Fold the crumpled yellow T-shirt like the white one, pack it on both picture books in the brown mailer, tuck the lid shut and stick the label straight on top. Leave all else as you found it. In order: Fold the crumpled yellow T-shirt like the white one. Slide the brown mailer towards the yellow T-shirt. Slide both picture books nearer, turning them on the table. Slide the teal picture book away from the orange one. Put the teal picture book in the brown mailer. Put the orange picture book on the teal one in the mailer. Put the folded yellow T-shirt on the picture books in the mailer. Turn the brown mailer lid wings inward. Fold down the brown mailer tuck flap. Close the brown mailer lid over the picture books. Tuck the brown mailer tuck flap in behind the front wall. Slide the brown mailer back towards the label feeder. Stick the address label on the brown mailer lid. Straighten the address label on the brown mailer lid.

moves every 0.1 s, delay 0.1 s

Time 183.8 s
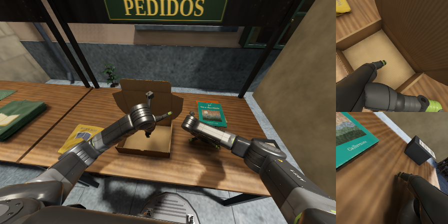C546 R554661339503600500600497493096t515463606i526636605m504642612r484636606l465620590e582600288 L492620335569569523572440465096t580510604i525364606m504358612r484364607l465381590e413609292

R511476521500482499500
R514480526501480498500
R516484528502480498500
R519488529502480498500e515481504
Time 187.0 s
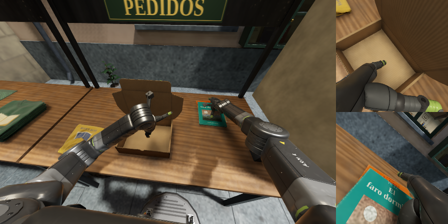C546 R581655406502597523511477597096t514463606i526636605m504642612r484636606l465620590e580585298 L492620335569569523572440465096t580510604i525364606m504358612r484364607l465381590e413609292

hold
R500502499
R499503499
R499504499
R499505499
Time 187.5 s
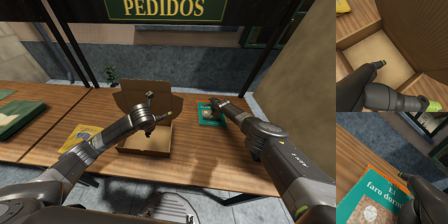C546 R581655406502597523511477597096t514463606i526636605m504642612r484636606l465620590e579585299 L492620335569569523572440465096t580510604i525364606m504358612r484364607l465381590e413609293

R500505499
hold
hold
R500506497
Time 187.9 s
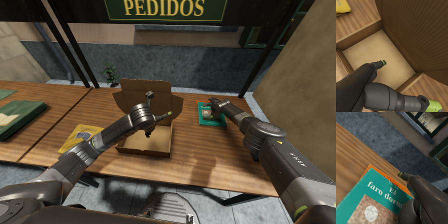C546 R581655406502598522511478597096t514463606i526636605m504642612r484636606l465620590e578585299 L492620335569569523572440465096t580510604i525364606m504358612r484364607l465381590e413609293

R499507494
R498508490500500500500
R498509487499500500500
R498509485498500500500
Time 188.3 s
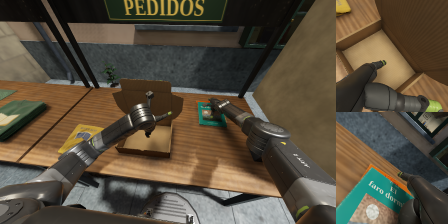C546 R580655405502598521511479597096t513463606i526636605m504642612r484636606l465620590e581585298 L492620335569569523572440465096t580510604i525364606m504358612r484364607l465381590e413609293

R498509484498500500500e517499493
R498509484498500500500
R498509485497500500500
R498510485496500500500
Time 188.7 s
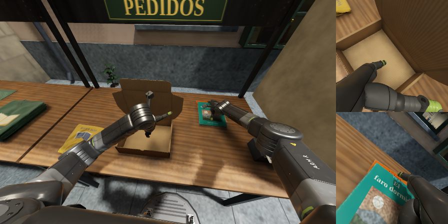C546 R579656400501599516511484598096t513463606i526636605m504642612r484636606l465620590e588583296 L492620335569569522572440465096t580510604i525364606m504358612r484364607l465381590e413609293

R499511485495501501500
R499511485494501501500
R498511485494500501500
R498511486495500500500
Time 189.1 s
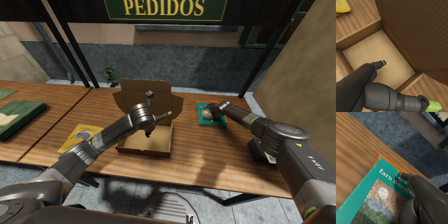C546 R578658394500600507512493599096t513463606i526636605m504642612r484636606l465620590e590582295 L492619335569569523572440465096t580510604i525364606m504358612r484364607l465381590e413609293

R498510488496500500500
R498509490497500500500
R499508492498500500500m501494505
R499508493m501491508
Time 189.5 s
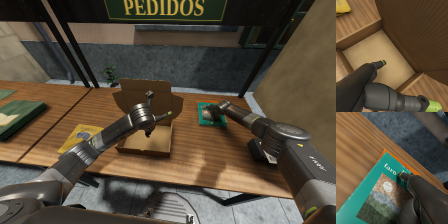C546 R577660391499600500511500599096t514463606i526636605m504647607r484636606l465620590e590582295 L492619335569569523572440465096t580510604i525364606m504358612r484364607l465381590e413609293

Rm502490509
Rm502489509r500499501
Rm503488510
hold
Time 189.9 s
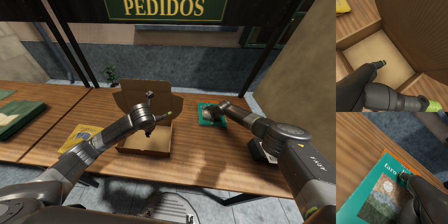C546 R577659390499600500511500599096t514463606i526636605m504647608r484636606l465620590e591582295 L492619335569569523572440465096t580510604i525364606m504358612r484364607l465381590e413609293

R500505495 L498499498
R500500495 L495499495
R501493496 L490499491
R501486497m498495503 L485499487
R504483497498499500500m496496502 L482499485
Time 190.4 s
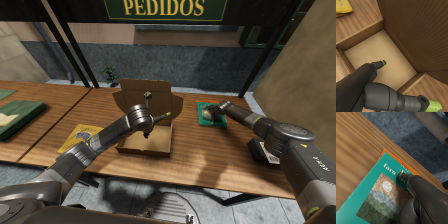C546 R577658390500600500511500599096t515463606i526636605m506642613r484636607l465620590e592581294 L489619333569569523572440465096t580510604i525364606m504358612r484364607l465381590e411609291

R506483498496497500500m495500499 L481500484
R511486497495495501500m499502499 L481500484
R514488497495494501500m501502499 L482500484
R518491496496494501500m502502499 L483499486
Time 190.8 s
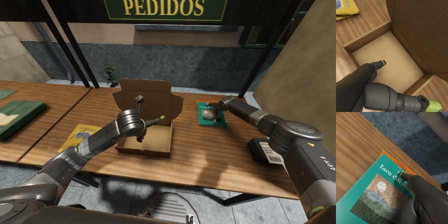C546 R580653389499600495507505600096t515463606i526636605m502641613r484636607l465620590e594578294 L482620327569569523572440465096t580510604i525364606m504358612r484364607l465381590e404609286

R518494495496494500500 L484499488
R518497494496495500500e502496500 L486500490
R514498495 L489500492
R510497497499498500500 L493500495
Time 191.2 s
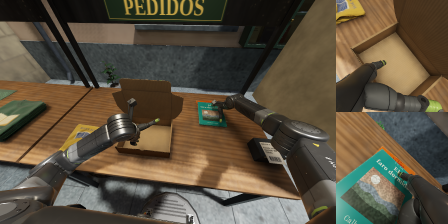C546 R587651387499599490500510599096t515463606i526636605m504642612r484636607l465620590e596577293 L476620323569569523572440465096t580510604i525364606m504358612r484364607l465381590e398608281

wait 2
L500499499
hold
B501500500
B508500500
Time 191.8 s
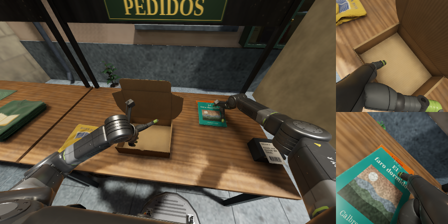C546 R588651387500599489499511599096t515463606i526636605m504642612r484636607l465620590e596577293 L475620323569569522572440465096t580510604i525364606m504358612r484364607l465381590e396607280

R500499499 B520500500
B535500500
B545500500
B550500500
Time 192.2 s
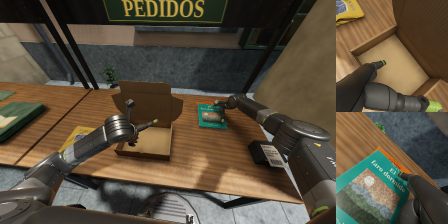C546 R589650388500600490499510600096t515463606i526636605m504642612r484636607l465620590e597577296 L475619324569569523572440465096t580510604i525364606m504358612r484364607l465381590e396607283

B547500500
B540500500
B528500500
B513500500
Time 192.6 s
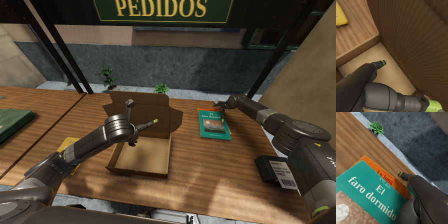C547 R588652386500599489499511599096t515463606i526636605m504642612r484636607l465620590e596576291 L475620322569569522572439466096t580510604i525364606m504358612r484364607l465381590e395607278

hold
hold
R499500497 B501500500
R499506501
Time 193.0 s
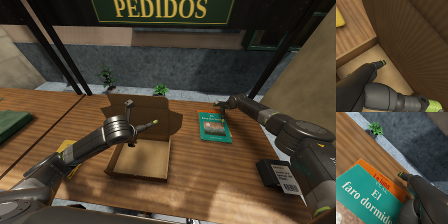C546 R589650386500599490499510599096t515463606i526636605m504642612r484636607l465620590e598576293 L475620322569569523572440465096t580510604i525364606m504358612r484364607l465381590e395607280

R500512503
R501513501
R501511497
R500507496
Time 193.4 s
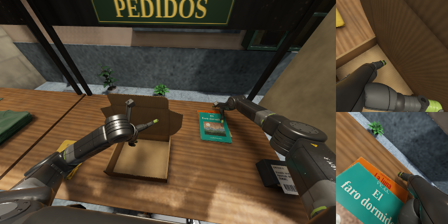C546 R588654386500599489499511599096t515463606i526636605m504642612r484636607l465620590e595578293 L475620323569569522572440465096t580510604i525364606m504358612r484364607l465381590e396607279

R500505497
R500505498
hold
hold
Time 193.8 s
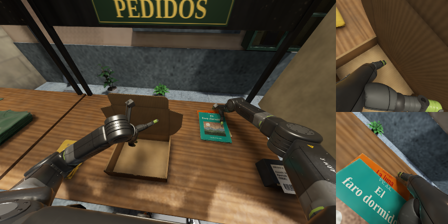C546 R589657386500599489499511599096t515463606i526636605m504642612r484636607l465620590e594580294 L475620323569569523572440465096t580510604i525364606m504358612r484364607l465381590e396607280

hold
hold
hold
hold
R499502500
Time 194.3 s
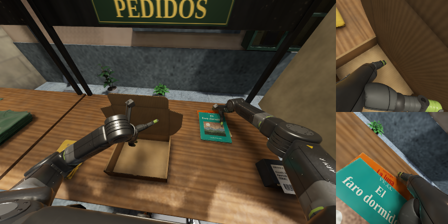C546 R589657386500599489499511599096t515463606i526636605m504642612r484636607l465620590e594580293 L475620323569569523572440465096t580510604i525364606m504358612r484364607l465381590e396607280

R499505501
R499507501
R501506500500501500500
R500503495500502500500
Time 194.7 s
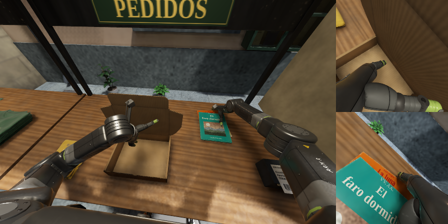C546 R589659387500599489499511599096t515463606i526636605m504642612r484636607l465620590e592582294 L475620323569569523572440465096t580510604i525364606m504358612r484364607l465381590e396607280

R501501489500503500500
R505499483500506500500m501500500
R511499478499509501500i500501499m501499501
R514500474498512501500i499503497
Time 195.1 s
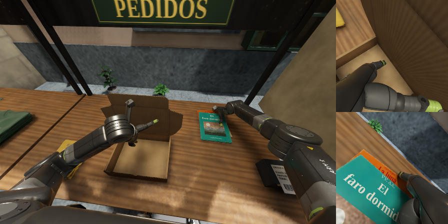C546 R589660384499599490502510599096t515463606i526637605m504644611r484637605l465620590e596581292 L475620323569569522572440465096t580510604i525364606m504358612r484364607l465381590e396607280

R514499473498513501500i499504495m499495504r500497502e525490485
R512499473498513500500m498492506r499496503
R510499474497512500500i500500499m497490507r499496504
R509500473497512501500i501500500m496490507r498497503
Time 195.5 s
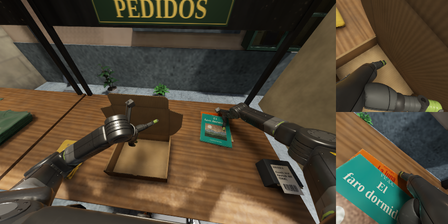C546 R594660375497599489518511598096t515463606i525639603m505643611r484636606l465620590e606578285 L475620323569569523572440465096t580510604i525364606m504358612r484364607l465381590e396607280

R508500472497512501500i501500500
R508500471497513501500r499500500
R506501471497513501500i500501499m498494504r500502498
R505501471497513501500m499496503r501504496
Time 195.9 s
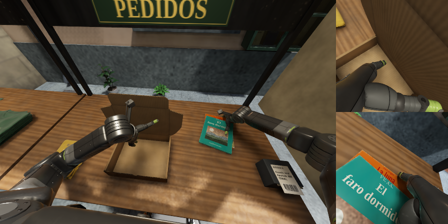C546 R597659366495599488532513594096t515463606i525636605m503640613r483634608l465620590e613576279 L475620323569569522572440465096t580510604i525364606m504358612r484364607l465381590e396607280

R503500471497512501500i500501499m500499501r502505495
R501499471498512501500m501501500r502504496
R500498471498512502500m502502499r501500500
R499499474498511502500m501502499r500497503e509496489
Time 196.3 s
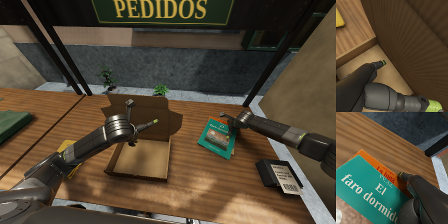C546 R598659356492599488546515587096t515463606i525637605m504642612r484639603l465620590e618575273 L475620323569569522572440465096t580510604i525364606m504358612r484364607l465381590e396607280

R499499478498509501500i500503497r499497503
R498499483498507500500i500504495m499498501r499497503
R498500488499505500500i500504495m498496502r498496504
R499500493499503501500i500500499m496496503r498495505
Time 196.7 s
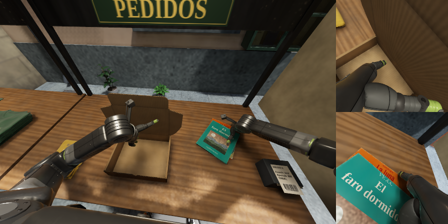C546 R598659348490599487557516581096t515463606i525639603m506646609r484638605l465620590e621574269 L475620323569569523572440465096t580510604i525364606m504358612r484364607l465381590e396607280

R499500496499502501500i500500501m496493505r498494505
Rm496491507r498493505
Ri500499500m497489508r498496503
Ri500497502m499489508
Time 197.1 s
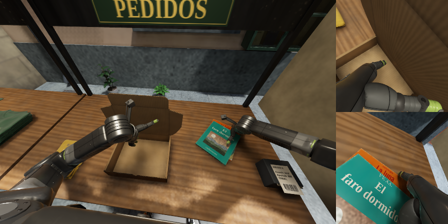C546 R598658346489599488559516579096t515463606i525638604m503643611r483635607l465620590e622574269 L475620323569569523572440465096t580510604i525364606m504358612r484364607l465381590e396607280

Rm501491507r501499500
R499501495499502501500m503492506r502500499
R498501489499504501500i500499501m505493505r503502497
R497501482498507502500m505494504r503504496
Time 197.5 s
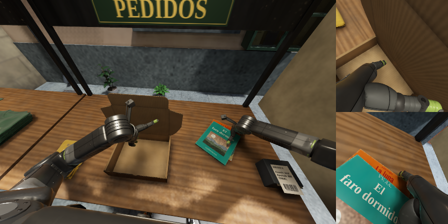C546 R598658346490599488560516579096t515463606i525635606m504641613r484634607l465620590e622574269 L475620323569569523572440465096t580510604i525364606m504358612r484364607l465381590e396607280

R495501476498510502500m503496503r502504497
R493500472498512502500i500499501m498498501r499501500
R492499470498513502500i499496504m493500500r498499502
R491499471498513502500m490500499
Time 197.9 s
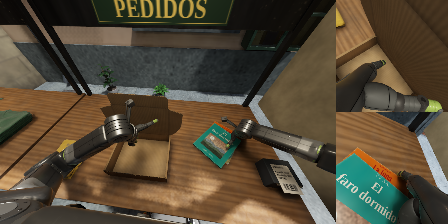C546 R596658337487598489569517570096t515463606i525635606m508641613r485638604l465620590e624574265 L475620323569569522572440465096t580510604i525364606m504358612r484364607l465381590e396607280

R490499471498513502500m490501499
R489499471498513502500m491501499r499499501e504498493
R488499471498513502500i498497503m497500500r499497502
R487499471498513502500i498498502m503497503r499497502
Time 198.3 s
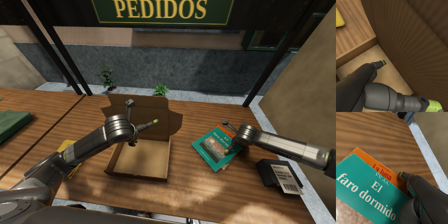C546 R593657327483598490579519558096t515463606i525634607m497645609r484637605l465620590e626574261 L475620323569569523572440465096t580510604i525364606m504358612r484364607l465381590e396607280

R485499472498513503500i498500500m510493506r499496502
R484499474498513503500i499502498m510490508r499498502
R483499475498513503500i500504496m510488509r499500501
R481500475498513502500m507487509r500502500
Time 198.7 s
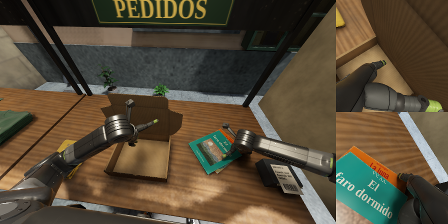C546 R588657318480598492587521544096t515463606i524634608m507644611r483634608l465620590e626575259 L475620323569569523572440465096t580510604i525364606m504358612r484364607l465381590e395607280

R480500476499513503500i501504496m502488508r501502499
R479500477499513503500i502504496m494492506r501501499
R479499478499513503500i501504496m490497502
R477500478499513503500i500502498m490502498e495506507
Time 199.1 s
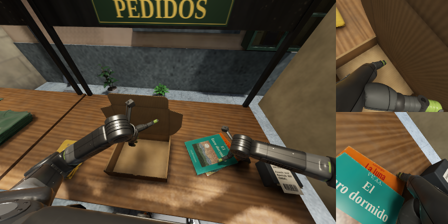C546 R581657309477597495593523528096t515463606i525636605m510638615r484636607l465620590e626577259 L475620323569569523572440465096t580510604i525364606m504358612r484364607l465381590e396607280

R477500479499513503500m490505495
R476500481499513502500m490507493
R476499482499513502500m492506495r500500499
R476498484499513502500i500504496m499502499
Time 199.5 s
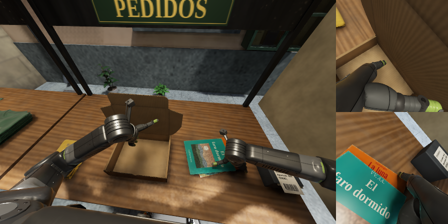C546 R573656302475597499596525512096t515463606i525637605m498646608r484636607l465620590e624579261 L475619323569569523572440465096t580510604i525364606m504358612r484364607l465381590e396607281

R479498486499511502500i500504495m507496505
R482498490500509502500i500504495m511491509
R486499492500507502500i500500499
R490499495i500500501
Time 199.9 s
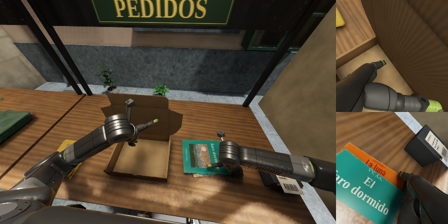C546 R566656297473596502596527499096t515463606i525639603m505648607r484636606l465620590e621583264 L475619323569569523572440465096t580510604i525364606m504358612r484364607l465381590e396607281

R494500498500502501500
Ri500499501
Ri500497503
Ri500497503
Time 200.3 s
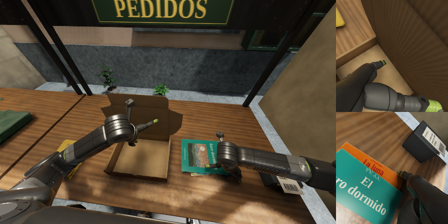C546 R564655296473596503596527496096t515463606i525638604m508647609r484636606l465620590e620585265 L475619323569569523572440465096t580510604i525364606m504358612r484364607l465381590e396607281

R500499500
R503493500
R506486500501500502500i500500499
R507479503503500504500i500499500
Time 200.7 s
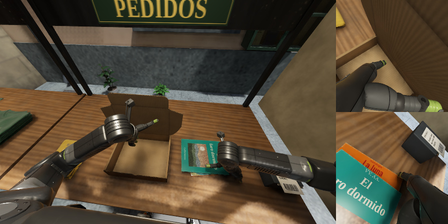C546 R565654296473596503596527496096t515463606i525635606m508644611r484636606l465620590e620584265 L475620323569569523572440465096t580510604i525364606m504358612r484364607l465381590e396607281

R506476506506499506500i500500499m502497502
R505475514508499508500i500501500
R503477522509499509500i500500501
R502479533509500509500i500500501e507484495
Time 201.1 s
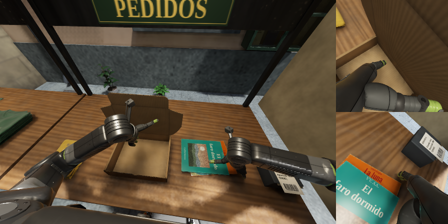C546 R567646299465593510593535499096t515463606i525636605m509640614r484636606l465620590e625579260 L475619323569569523572440465096t580510604i525364606m504358612r484364607l465381590e396607281

R500481540508500509500
R500484543508500508500
R500488540507499507500i500501499
R499493532505499505500
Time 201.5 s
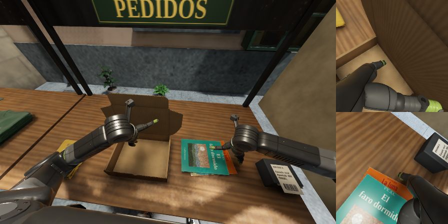C546 R566639314455587519589546503096t515463606i525635606m510640614r484636606l465620590e627574259 L475620323569569523572440465096t580510604i525364606m504358612r484364607l465381590e396607280

R498496525504500503500
R498498514
hold
Ri500502498
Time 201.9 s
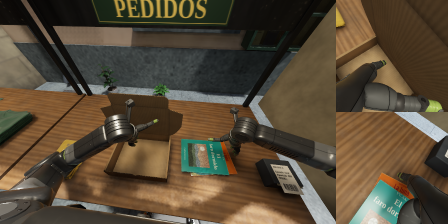C546 R566638323451584523587549506096t515463606i525635606m510640614r484636606l465620590e625575261 L475620323569569523572440465096t580510604i525364606m504358612r484364607l465381590e396607280

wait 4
R499500500
hold
hold
hold
B499500500
B491500500
B477500501
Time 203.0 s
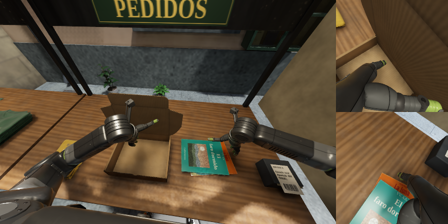C546 R566638323451584523587549506096t515463606i525636606m510640614r484636606l465620590e625575261 L475620323569569523572440465096t580510604i525364606m504358612r484364607l465381590e396607280

R499498496 B463500502
B452499502
B449499502
B452499502
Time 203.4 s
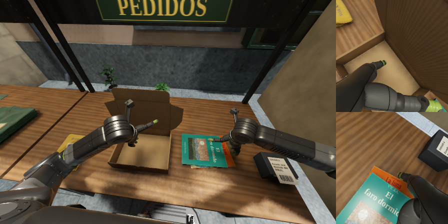C547 R565638321451584523587549506096t515463606i525636606m510640614r484636606l465620590e626575259 L475620321569569522572440465096t580510604i525364606m504358612r484364607l465381590e395607278

B463500502
B477500501
hold
hold
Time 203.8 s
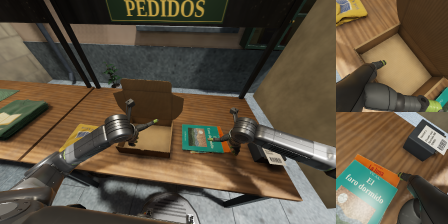C546 R566637324452584523587548506096t515463606i525636606m510640614r484636606l465620590e625575264 L475619324569569523572440465096t580510604i525364606m504358612r484364607l465381590e396607283

hold
hold
hold
hold
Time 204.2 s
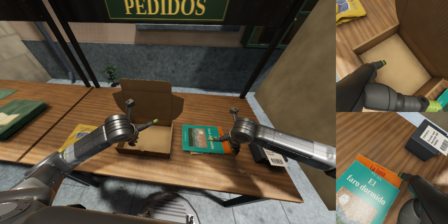C546 R566638322451584523587549506096t515463606i525636606m510640614r484636606l465620590e625575260 L475620322569569522572440465096t580510604i525364606m504358612r484364607l465381590e396607279

hold
hold
hold
R499499501501500500500 L510499501
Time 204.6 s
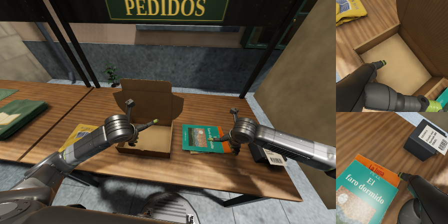C546 R566638323451584523587549506096t515463606i525636606m510640614r484636606l465620590e625575262 L475620323569569523572440465096t580510604i525364606m504358612r484364607l465381590e396607281

R499499502502500501500 L523499500
R500498504503499502500 L538499502
R502498506503499502500 L548500504501499501500
R501498508504499502500 L553500508
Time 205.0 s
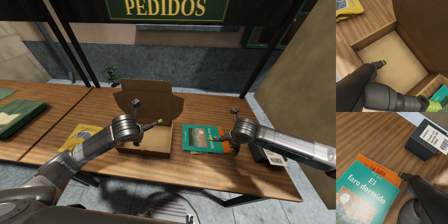C546 R566638324451583524587549507096t515463606i525636606m510640614r484636606l465620590e626575261 L483620323569569523572440465096t580510604i525364606m504357612r484364607l465381590e404610285

R500499510504500503500 L553499510e554503525
R499499511504500503500 L549499512500499500500e549499522
R499499512504499503500 L547499513501499500500e546496519
R499500513504499502500 L544500514501499500500e543496515
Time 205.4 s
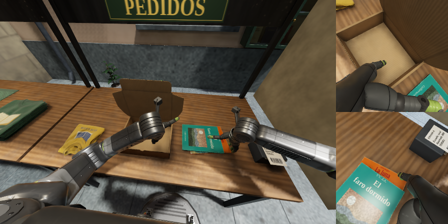C546 R565637327447580528585552510096t515463606i525636606m510640614r484636606l465620590e626575260 L502620327568570524573441466096t580510604i525364606m504357612r484364607l465381590e424612294

R499500513504499502500 L543500515501499500500e541494512
R499500514504500502500 L541501516e538493510
R499499515504499503500 L540503518501499500500e536492508
R499499517506499504500 L540508522e535491507
